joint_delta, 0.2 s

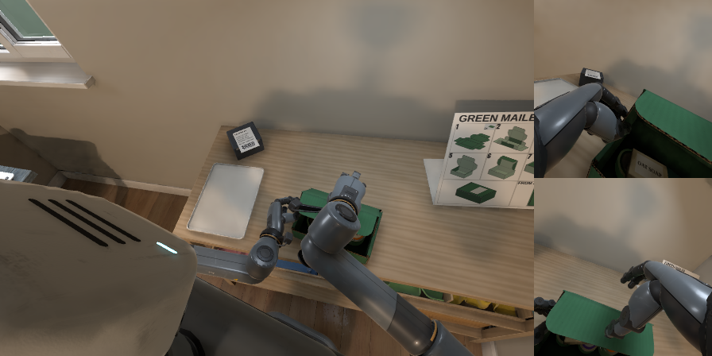R joints 19 36 -58 130 -13 -85 80, 475 -36 1012, 25 15 -96, 96 -13 23, 83, tips 17 -3 124, 28 96 125, 6 97 124, -13 40 66. L joints 10 42 -73 104 -55 -72 172, 467 79 896, 73 -45 -51, -59 -79 -15, 1, tips 18 -38 123, 25 -59 126, 6 -53 123, -14 -43 56. Torso joints 753. Base. Camera 112 -113 1649, 45 36 -82, 44 -89 -15

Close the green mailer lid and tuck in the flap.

R582446480448558437434499t500500500i500500500m500500500r500500500 L501502499500501505501499t500490496i499512496m500500500r500500500
